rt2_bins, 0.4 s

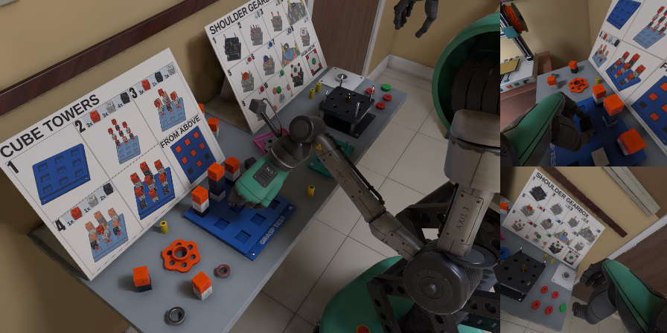R 431 -172 1034, 10 2 -100, 97 22 10, 40, tips 15 19 124, 21 74 125, 4 74 125, -12 75 122, -27 77 109. L 339 423 857, 44 3 -90, 29 -95 11, 10, tips 15 -31 124, 15 -65 125, 7 -45 63, -10 -43 56, -22 -42 51. Camera -134 738 1519, 57 -41 -71, -58 -82 1

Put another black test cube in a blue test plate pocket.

0 128 128 128 128 128 128 148 128 128 128 128 128 128 128 128 128 128 128 128 128 128 128 127 130 120 127 127 128 255 128 128 128 128 128 128 128 128 128 128 128 128 128 128 128
